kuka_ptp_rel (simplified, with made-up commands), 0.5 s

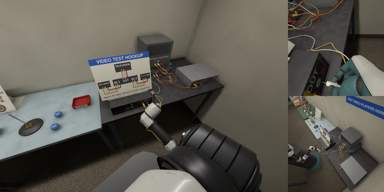R joints -10 16 116 -19 -81 135, 402 -392 56, 73 3 -68, -28 -90 -34, 0, tips 16 36 124, 16 57 125, 7 45 65, -10 42 58, -21 41 52. Torso joints 367. Base. Head -38 45. Camera 66 -54 669, 54 -43 -72, -62 -79 1

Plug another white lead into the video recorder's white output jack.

PTP_REL {A1 1.22, A2 -0.42, A3 -2.22, A4 -0.22, A5 1.14, A6 -0.12}
GRIP(0.0)
